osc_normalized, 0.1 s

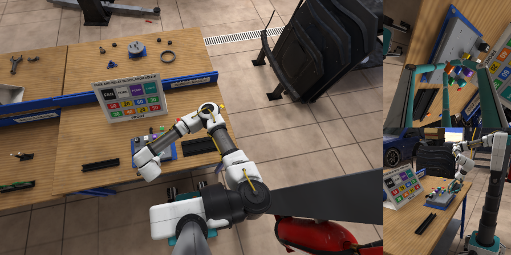R 347 154 95, 47 6 -88, 88 -7 47, 21, tips 0 -12 196, 19 5 198, -18 5 198. Base. Camera 36 -15 1135, 40 -7 -91, -18 -98 0

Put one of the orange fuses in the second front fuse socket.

[0.014, 0.063, -0.013, -0.026, -0.062, 0.010, 0.93, 0.000, 0.000, 0.000, 0.000, 0.000, 0.000, 0.000, 0.000, 0.000, 0.000, 0.000, 0.000]
